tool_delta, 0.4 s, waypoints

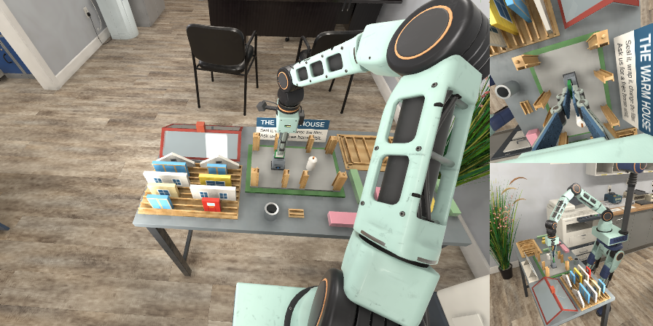R 129 617 562, 0 100 1, 6 -1 100, 7. Base. Camera 730, 0 78 63, 100 0 0

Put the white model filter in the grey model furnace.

R500501504500500500493 B500500500
